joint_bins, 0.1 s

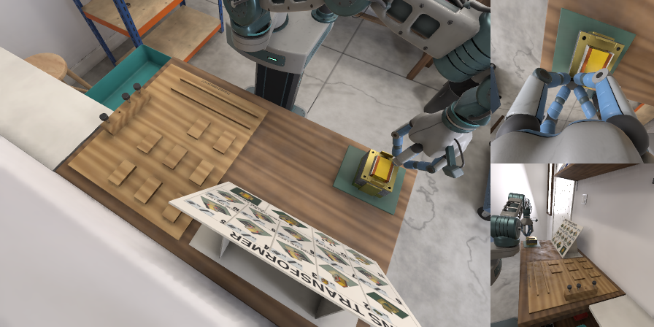R joints -13 -65 56 49 -2 75 -163, 326 548 96, -1 0 -100, -46 -89 1, 16, tips 0 -18 157, 17 0 157, 0 17 158, -18 0 157. Torso joints 591. Base. Camera 758 335 617, -37 -21 -91, -51 86 1

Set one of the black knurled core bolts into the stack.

128 128 128 128 128 128 128 34 128 126 128 129 128 128 128 129 128 127 128 128 128 128 128 128
